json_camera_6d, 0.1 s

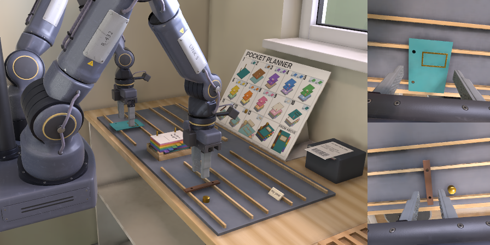R 43 121 1053, -1 94 35, 48 31 -82, 33. L -208 -14 1487, -1 94 35, 48 31 -82, 89. Base. Camera 552, 1 -94 -35
{"right": {"position": [0.043, 0.121, 1.053], "rotation": [0.876, -0.161, 0.455, 0.482, 0.312, -0.819], "gripper": 0.033}, "left": {"position": [-0.208, -0.014, 1.487], "rotation": [0.876, -0.161, 0.455, 0.483, 0.307, -0.820], "gripper": 0.089}, "base": [0.000, 0.000, 0.000]}

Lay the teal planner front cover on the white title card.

{"right": {"position": [0.043, 0.121, 1.053], "rotation": [0.876, -0.161, 0.455, 0.482, 0.311, -0.819], "gripper": 0.033}, "left": {"position": [-0.209, -0.001, 1.492], "rotation": [0.876, -0.160, 0.456, 0.483, 0.307, -0.820], "gripper": 0.089}, "base": [0.000, 0.000, 0.000]}
